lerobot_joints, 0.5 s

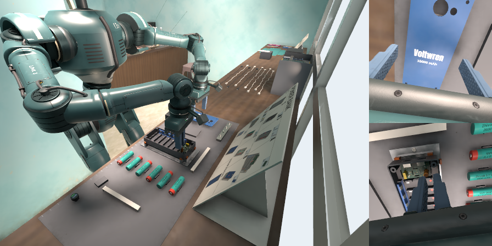R joints 73 21 -80 83 -106 92 55, 499 -68 70, 0 0 -100, 10 -100 0, 11. L joints 76 51 -91 109 -103 81 57, 424 216 43, 0 0 -100, -4 -100 0, 100. Torso joints 430. Base. Camera 754 -465 462, -43 72 -54, 85 52 2
{"right_j1.pos": 73.4, "right_j2.pos": 20.9, "right_j3.pos": -79.8, "right_j4.pos": 83.4, "right_j5.pos": -105.8, "right_j6.pos": 92.1, "right_j7.pos": 55.1, "right_grip.pos": 10, "left_j1.pos": 75.9, "left_j2.pos": 51.2, "left_j3.pos": -91.4, "left_j4.pos": 108.8, "left_j5.pos": -102.6, "left_j6.pos": 81.3, "left_j7.pos": 56.6, "left_grip.pos": 91, "t1.pos": 430.3, "forward.pos": 0.0, "left.pos": 0.0, "turn_left.pos": 0.0}

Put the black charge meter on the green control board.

{"right_j1.pos": 72.2, "right_j2.pos": 42.3, "right_j3.pos": -81.0, "right_j4.pos": 104.3, "right_j5.pos": -103.3, "right_j6.pos": 90.5, "right_j7.pos": 22.6, "right_grip.pos": 31, "left_j1.pos": 75.9, "left_j2.pos": 51.2, "left_j3.pos": -91.4, "left_j4.pos": 108.8, "left_j5.pos": -102.6, "left_j6.pos": 81.3, "left_j7.pos": 56.6, "left_grip.pos": 91, "t1.pos": 430.2, "forward.pos": -0.2, "left.pos": -0.1, "turn_left.pos": 0.0}
